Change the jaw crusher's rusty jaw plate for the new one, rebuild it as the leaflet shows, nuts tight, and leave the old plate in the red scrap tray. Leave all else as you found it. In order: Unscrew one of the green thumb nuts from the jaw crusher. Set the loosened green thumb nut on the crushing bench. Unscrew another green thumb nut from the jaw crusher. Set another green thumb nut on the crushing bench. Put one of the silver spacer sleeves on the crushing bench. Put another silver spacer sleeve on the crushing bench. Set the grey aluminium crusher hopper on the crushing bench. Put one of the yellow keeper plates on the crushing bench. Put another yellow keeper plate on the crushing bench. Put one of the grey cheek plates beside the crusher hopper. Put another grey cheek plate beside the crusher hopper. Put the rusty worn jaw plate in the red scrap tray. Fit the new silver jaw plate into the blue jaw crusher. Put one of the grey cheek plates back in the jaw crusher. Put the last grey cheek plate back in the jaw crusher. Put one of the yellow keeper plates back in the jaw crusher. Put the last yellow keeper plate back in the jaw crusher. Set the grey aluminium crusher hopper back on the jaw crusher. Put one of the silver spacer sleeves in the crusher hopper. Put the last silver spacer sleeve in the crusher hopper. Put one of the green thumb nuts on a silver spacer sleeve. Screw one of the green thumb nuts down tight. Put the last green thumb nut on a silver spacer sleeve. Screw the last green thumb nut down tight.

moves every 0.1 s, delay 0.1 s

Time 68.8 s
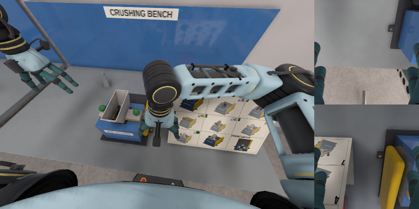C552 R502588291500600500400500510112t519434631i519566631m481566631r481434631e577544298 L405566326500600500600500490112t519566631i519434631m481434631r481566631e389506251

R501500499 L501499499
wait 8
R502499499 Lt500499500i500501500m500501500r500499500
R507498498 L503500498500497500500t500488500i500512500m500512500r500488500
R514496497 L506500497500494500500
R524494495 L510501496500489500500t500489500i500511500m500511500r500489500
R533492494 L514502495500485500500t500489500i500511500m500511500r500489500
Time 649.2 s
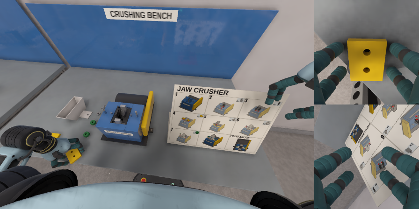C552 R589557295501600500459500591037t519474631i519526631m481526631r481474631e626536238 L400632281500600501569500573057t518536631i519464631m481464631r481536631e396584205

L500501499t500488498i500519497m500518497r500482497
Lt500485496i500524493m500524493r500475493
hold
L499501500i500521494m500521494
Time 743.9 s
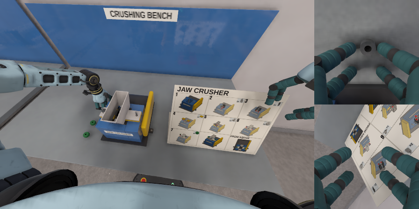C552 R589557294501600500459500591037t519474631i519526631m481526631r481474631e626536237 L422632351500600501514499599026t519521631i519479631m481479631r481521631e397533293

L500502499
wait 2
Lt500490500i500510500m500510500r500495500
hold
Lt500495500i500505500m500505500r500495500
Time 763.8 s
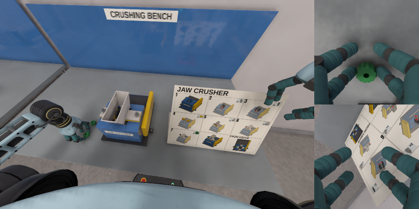C552 R589557295501600500459500591037t519474631i519526631m481526631r481474631e626536238 L402632306500600501514499599017t519515631i519483631m481479631r481520631e378572233

Lt500489495i500517493m500521492r500479492
hold
Lt500508503i500492504m500505500r500496500
Lm500506500r500495500
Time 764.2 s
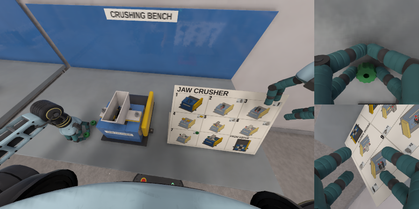C552 R589557295501600500459500591037t519474631i519526631m481526631r481474631e626536238 L402632306500600501514499599000t519507627i519494627m481481631r481519631e378572233

Lr500494500
Lm500508499r500492499
Lm500509498r500491498
Lm500510497r500490497
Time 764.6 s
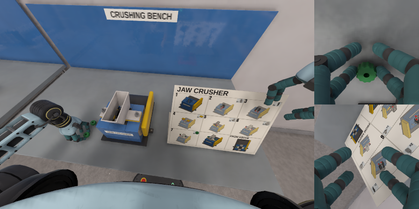C552 R589557295501600500459500591037t519474631i519526631m481526631r481474631e626536238 L402632306500600501514499599014t519515631i519485631m481480633r481520632e378572233

L500500499m500511497r500489497
L500499499
L500496499m500512496r500488497
L500493499m500513496r500487496
L501489498m500514495r500486496
L501486498m500515495r500485495
L501487498m500516495r500484495
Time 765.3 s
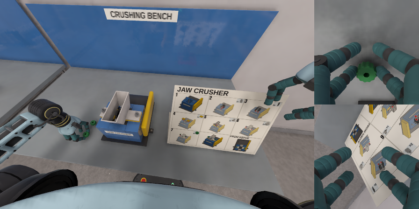C552 R589557295501600500459501591037t519474631i519526631m481526631r481474631e626536238 L402629305500600501514499599014t519515631i519485631m481481632r481520633e378573233

Lm500516494r500484494
Lm500517494r500483494
Lm500518493r500482493
Lr500481493
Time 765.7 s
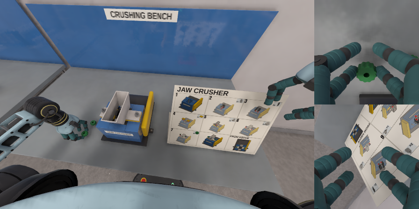C552 R589557295501600500459501591037t519474631i519526631m481526631r481474631e626536238 L402627305500600501514499599014t519515631i519485631m481481632r481519632e378573233

Lm500519492
L500499499m500520492r500480492
L500494499r500479492
L500487499m500521491r500479491
L500478499m500522491r500478491
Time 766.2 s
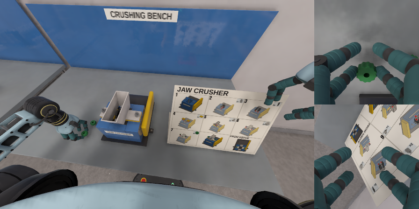C552 R589557295501600500459501591037t519474631i519526631m481526631r481474631e626536238 L402626305500600501514499599014t519515631i519485631m481481632r481519632e378573233

L501470499r500477490
L502464500m500523490
L504460501m500524490r500476489
L508458503m500524489r500475489
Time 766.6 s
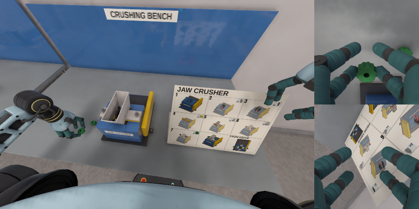C552 R589557295501600500459500591037t519474631i519526631m481526631r481474631e626536238 L403616305500600501514499599014t519515631i519485631m481481632r481519632e377572234

L512459504m500525489r500475488
L517461505m500526488r500474488
L520464506
L523465507m500527487r500473487
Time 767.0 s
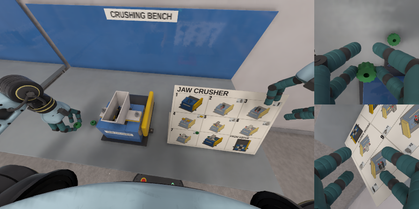C552 R589557295501600500459501591037t519474631i519526631m481526631r481474631e626536238 L407603307500600501514499599014t519515631i519485631m481481632r481519632e375568241

L525466508m500528487
L526467508r500472487
L527468508m500529486r500471486
L527469509
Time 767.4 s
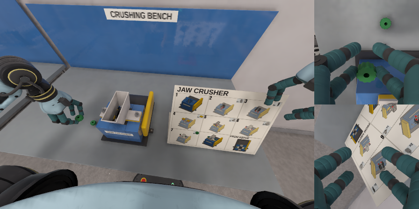C552 R589557295501600500459501591037t519474631i519526631m481526631r481474631e626536237 L415591310500600501514499599014t519515631i519485631m481481632r481519632e374557251

L527470509m500530485r500470485
L528473510
L531477511m500531484r500469484
L534486512m500532484e511461526
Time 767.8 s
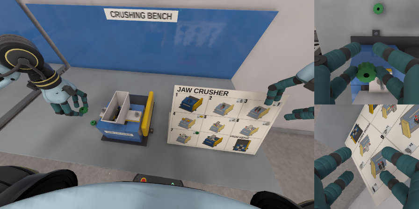C552 R589557294501600500459501591037t519474631i519526631m481526631r481474631e626536237 L424582313499600501514500599014t519515631i519485631m481481632r481519632e375543259

L535495513m500532483r500468483
L530507510m500533483
L522515507r500467482
L512516503m500534482
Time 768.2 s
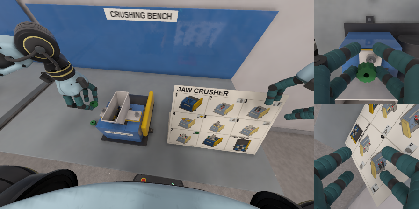C552 R589557294501600500459501591037t519474631i519526631m481526631r481474631e626536237 L435580317499600500514500599014t519515631i519485631m481481632r481519632e379533267

L505514501r500466482
L502509500m500535481r500466481
Lr500465481
Lm500536480r500465480
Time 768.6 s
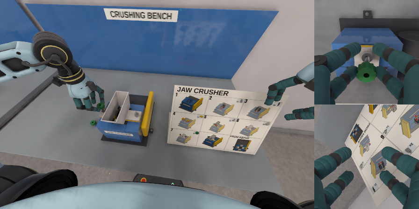C552 R589557294501600500459500591037t519474631i519526631m481526631r481474631e626536237 L437585318500600500514500599014t519515631i519485631m481481632r481518632e379533268

L500500499r500464480
Lm500537479r500464479
hold
Lm500538478r500463478
L498500499
Lm500538477r500462478
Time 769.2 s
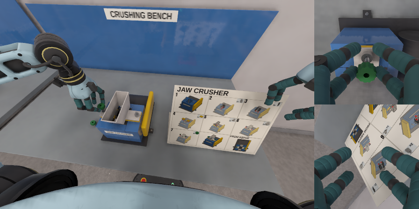C552 R589557294501600500459500591037t519474631i519526631m481526631r481474631e626536237 L437585318500600501514499599014t519515631i519485631m481481632r481518632e379533268

L498500500m500539477
L498500500r500462477
Lr500461477
hold
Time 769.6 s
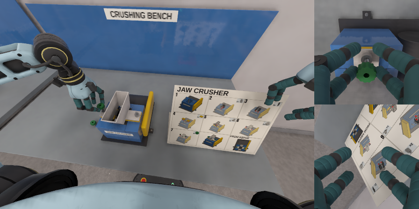C552 R589557294501600500459500591037t519474631i519526631m481526631r481474631e626536237 L437585318500600501514499599014t519515631i519485631m481481632r481518632e379533267

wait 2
L500500499
L500501499
L500502499
L500502499
L500502499
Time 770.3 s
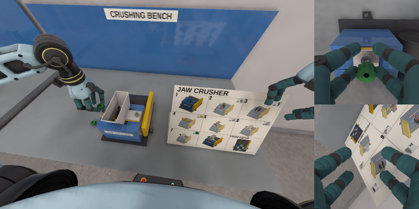C552 R589557294501600500459500591037t519474631i519526631m481526631r481474631e626536237 L437586318500600501514499599014t519515631i519485631m481481632r481518632e379533267

L499502499
L499502499
hold
L499502499
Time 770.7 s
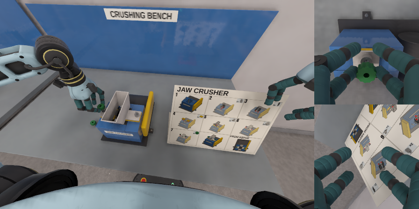C552 R589557294501600500459500591037t519474631i519526631m481526631r481474631e626536237 L437586318500600501514499599014t519515631i519485631m481481632r481518632e379534267

L499502499
L499503499
L499503499
L499503499
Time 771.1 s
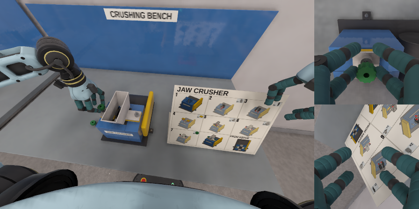C552 R589557294501600500459500591037t519474631i519526631m481526631r481474631e626536237 L437587318500600501514499599014t519515631i519485631m481481632r481518632e379534267

L499503499
L499503499
L499503499
L499503499
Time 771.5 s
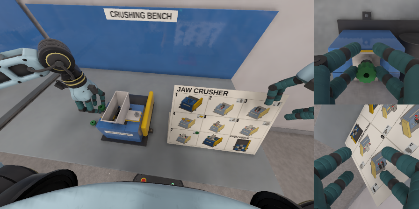C552 R589557294501600500459500591037t519474631i519526631m481526631r481474631e626536237 L436588318500600501514499599014t519515631i519485631m481481632r481518632e379534267

L499503499
L499503500
L499499499
L499498499
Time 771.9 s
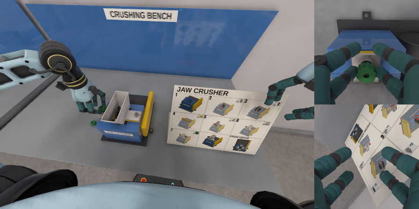C552 R589557294501600500459500591037t519474631i519526631m481526631r481474631e626536237 L437589318500600500514500599014t519515631i519485631m481481632r481518632e379534267

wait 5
L499499500500502500500
L499499502500514500500
L500498503500526500500
L501498504500536500500
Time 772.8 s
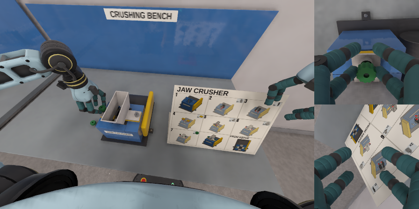C552 R589557294501600500459500591037t519474631i519526631m481526631r481474631e626536237 L437589318500600500526500597014t519515631i519485631m481481632r481518632e379534268

L502498505500540500500
L503498504500541499500
L503498503501539499500
L502498501501529499500
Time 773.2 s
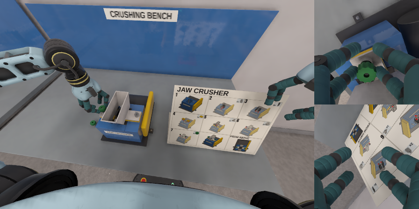C552 R589557294501600500459501591037t519474631i519526631m481526631r481474631e626536237 L438589320500600500566500575014t519515631i519485631m481482632r481519632e380532269

L501498500
hold
L500498498500502500500
hold
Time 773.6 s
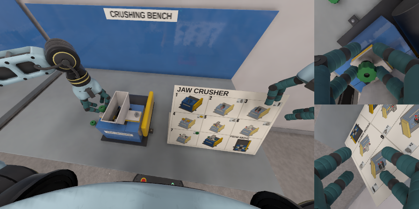C552 R589557294501600500459500591037t519474631i519526631m481526631r481474631e626536237 L438589321501600500575499566014t519515631i519485631m481482632r481519632e381532270

hold
L498498496500485500500t500513501i500487500m500527483r500472483e499504499
L496498494500469500500t500513500m500525484r500474484
L495498493500456500500t500511500m500523485r500476485
L496497492500452500500m500521487r500477487
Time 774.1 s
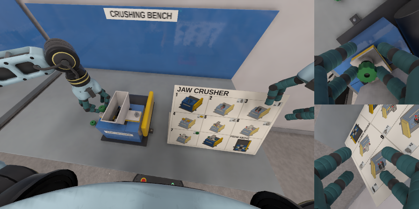C552 R589557294501600500459501591037t519474631i519526631m481526631r481474631e626536237 L438589320500600501560499580034t519526631i519476631m481482630r481520631e380533268

L497497491500451500500m500519489r500478488
L497497490500451500500i500499500m500518490r500480489
L498497490500451499500m500517491r500482490
L499497490500451499500m500515492r500483491e497506496
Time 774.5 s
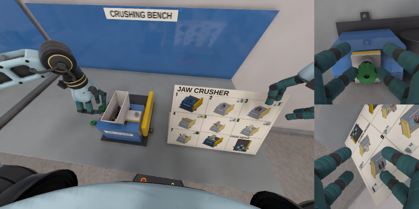C552 R589557294501600500459501591037t519474631i519526631m481526631r481474631e626536237 L437589317500600501508499600040t519528631i519472631m481481629r481519629e379534266

L501500490499451499500m500514494r500485493
L502501491499453500500m500512495r500486494
L502500494499467500500m500511496r500487495
L501500496500482500500m500509497r500489497
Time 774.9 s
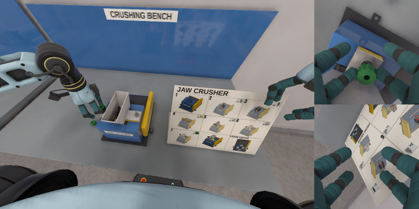C552 R589557294501600500459500591037t519474631i519526631m481526631r481474631e626537237 L437589315500600501454499589040t519528631i519472631m481481628r481519628e378535266

Lm500508498r500490498
Lm500506499r500492498
Lm500505500r500493499
Lm500504500r500495499
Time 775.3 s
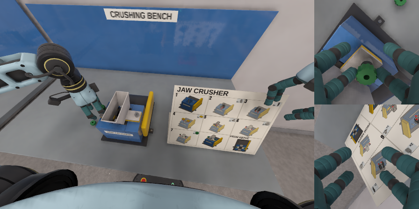C552 R589557294501600500459500591037t519474631i519526631m481526631r481474631e626537237 L437589314500600501446499584040t519528631i519472631m481480629r481520629e378535266

Lt500495500i500505500m500502501r500497501
Lt500489500m500497502r500502502
Lt500495500i500505500m500496502r500504502
Lt500495500i500505500m500496501
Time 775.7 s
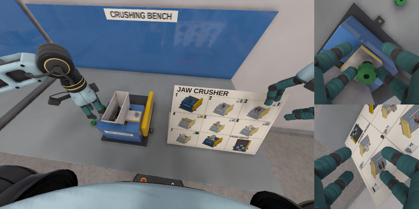C552 R589557294501600500459500591037t519474631i519526631m481526631r481474631e626537237 L437589314500600501446499584029t519521631i519476631m481478631r481521631e378535266

L500499499t500497500i500505500
Lt500497499i500504499m500505499r500495499
Lt500487495i500519492m500523492r500478492
Lt500499500i500502500m500505500r500495500
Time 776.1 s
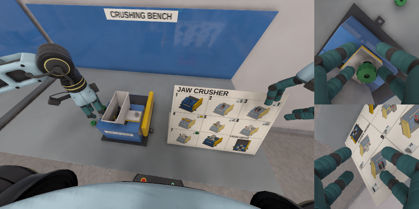C552 R589557294501600500459500591037t519474631i519526631m481526631r481474631e626536237 L437589314500600501446499584020t519518631i519481631m481478631r481522631e378535266

Lt500499500i500503499m500504499r500495499
Lt500493497i500512495m500519492r500480492
L500500499500502500500t500503501i500495502m500503500r500497500
L499500501500514500500t500505502r500497500
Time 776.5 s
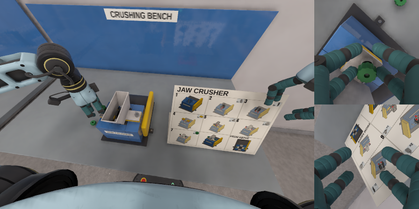C552 R589557294501600500459500591037t519474631i519526631m481526631r481474631e626536237 L437589314500600501446499584002t519510628i519492627m481481630r481520631e378535266

L498499504500530500500m500503501r500496500
L498499506500542500500
L498500506500547500500m500504500r500494500
L499500507500548500500m500505499r500493499e502499505
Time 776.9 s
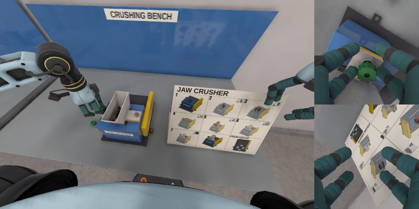C552 R589557294501600500459500591037t519474631i519526631m481526631r481474631e626537237 L437589316500600501477500597019t519517631i519483631m481480632r481521632e379534266

L501500507500549500500
L502500507500550500500m500505499r500492498
L503500506501550500500
L503500505501550500500m500506498r500491497
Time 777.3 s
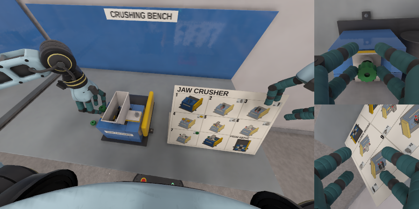C552 R589557294501600500459501591037t519474631i519526631m481526631r481474631e626536237 L437589318501600500533500595019t519518631i519482631m481481632r481521632e380533268

L503500505501547500500
L503500503500535500500m500506498r500490497
Lm500506498r500489497
Lr500488496
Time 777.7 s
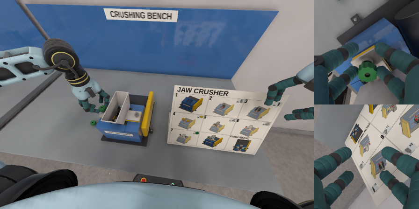C552 R589557294501600500459500591037t519474631i519526631m481526631r481474631e626537237 L438589320501600500573500568019t519518631i519482631m481481632r481521632e380532270

Lm500507498
Lr500487496
hold
L498499497500493500500t500511500i500490500m500496498r500498497e499505500
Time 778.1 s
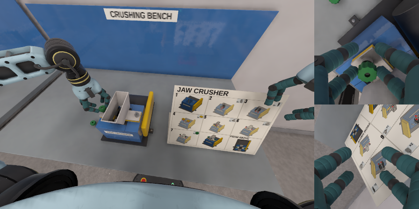C552 R589557294501600500459500591037t519474631i519526631m481526631r481474631e626537237 L438589321501600500576499565019t519518631i519482631m481481632r481521632e381532270

L497499495500478500500m500494498r500499496
L496499494500464500500i500491500m500493498r500500497
L495499492500455500500t500503500m500494500r500500498
L496500492500452500500m500496501r500501499
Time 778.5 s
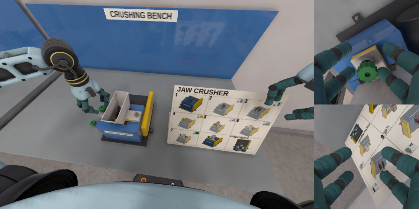C552 R589557294501600500459500591037t519474631i519526631m481526631r481474631e626536237 L437589319501600500550499586040t519528631i519473631m481475630r481523629e379533268

L497500491500450500500m500497501r500502499
L499499492500450500500r500502500
L500500492500451500500r500504502e499503498
L502500492500451500500
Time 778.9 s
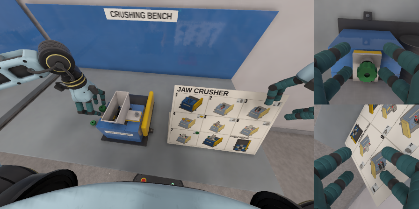C552 R589557294501600500459500591037t519474631i519526631m481526631r481474631e626536237 L437589317501600501495499600040t519528631i519472631m481472631r481525629e379534267

L502501491500451500500
L503501492500458500500r500501501
L502500495499473500500
L501500497
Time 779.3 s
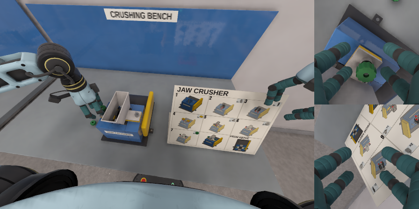C552 R589557294501600500459500591037t519474631i519526631m481526631r481474631e626537237 L438589315500600501449499586040t519528631i519472631m481472631r481528631e378535266

hold
L500500499500499500500
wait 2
Lt500495500i500505500m500504500r500495500
Li500504499r500496499
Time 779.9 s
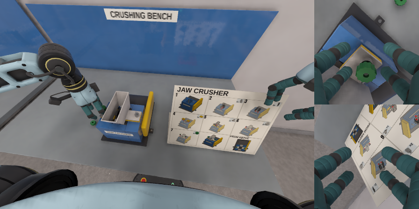C552 R589557294501600500459500591037t519474631i519526631m481526631r481474631e626537237 L438589315500600500446500584040t519528631i519472631m481472631r481528631e378534266

Lt500487496i500520494m500520495r500480494
Lt500495500i500505500m500504500r500495500
Lt500496501i500503501m500498501r500497501
Lt500499500i500502500m500506499r500495499
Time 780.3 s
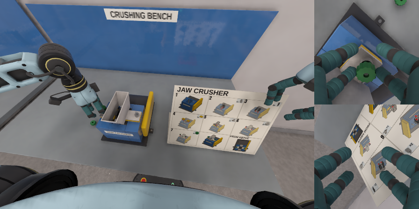C552 R589557294501600500459500591037t519474631i519526631m481526631r481474631e626537237 L438589315500600500446500584021t519519631i519482630m481478631r481521631e378534266

Lt500485494i500523490m500527489r500474489
Lt500475486i500538476m500542475r500460475
Li500532479
Lt500510505i500485507m500502501r500499501
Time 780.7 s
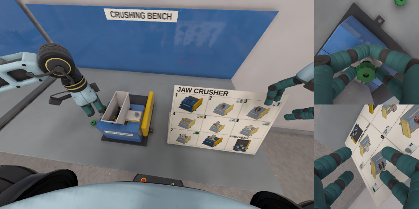C552 R589557294501600500459500591037t519474631i519526631m481526631r481474631e626536237 L438589315500600500446500584000t519508626i519498624m481481630r481518630e378534266

L499499499500502500500m500502501
L498499501500515500500m500503501
L497500503500530500500m500505500
L497501506500542500500m500506499r500496500e501501503
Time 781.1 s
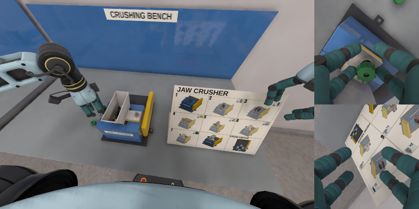C552 R589557294501600500459500591037t519474631i519526631m481526631r481474631e626537237 L437589315500600500458500591018t519517631i519484631m481479632r481521632e378534266

L498500507500547500500m500506499
L499500508500548500500m500507499r500494499
L499500508501549500500m500507498
L500500507501549500500m500508498r500493498
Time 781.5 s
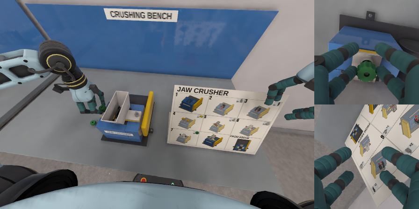C552 R589557294501600500459500591037t519474631i519526631m481526631r481474631e626536237 L437589318501600500512500599019t519518631i519483631m481479632r481520632e379533268

L502500507501549500500
L503500506500549500500m500509497r500493498e504497508
L504500506500548500500r500492498
L503499503501535500500m500509497r500491497
